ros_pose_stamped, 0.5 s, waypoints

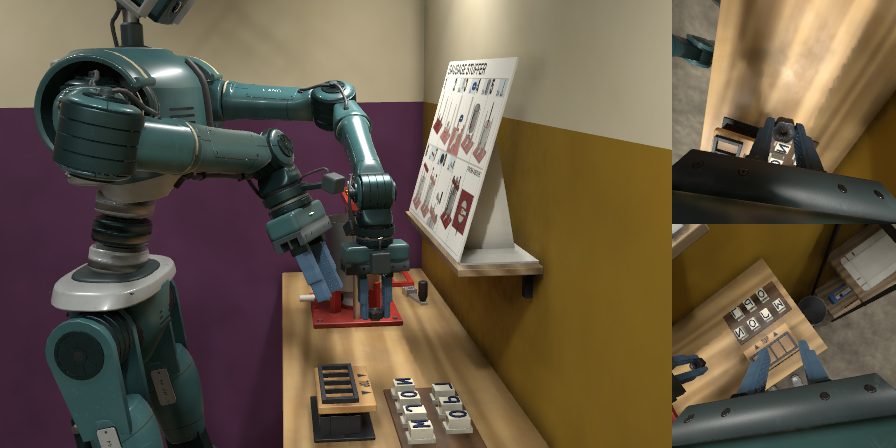R 392 -266 1025, 41 -10 -91, -23 -97 0, 40. L 450 -52 921, 1 0 -100, 95 31 1, 27. Base. Camera 504 -1284 1326, -10 98 -20, 100 9 -1
right_pose: {position: {x: 0.3921, y: -0.2661, z: 1.0254}, orientation: {x: 0.970, y: -0.114, z: 0.215, w: 0.024}}
right_gripper: {position: 0.0404}
left_pose: {position: {x: 0.4501, y: -0.0519, z: 0.9211}, orientation: {x: 0.589, y: 0.808, z: 0.001, w: 0.003}}
left_gripper: {position: 0.0273}
base: {forward: 0.0000, left: 0.0000, turn_left: 0.000}

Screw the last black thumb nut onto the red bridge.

right_pose: {position: {x: 0.3920, y: -0.2661, z: 1.0255}, orientation: {x: 0.970, y: -0.114, z: 0.216, w: 0.024}}
left_pose: {position: {x: 0.4161, y: 0.0567, z: 1.0751}, orientation: {x: 0.589, y: 0.808, z: 0.000, w: 0.001}}
left_gripper: {position: 0.0001}
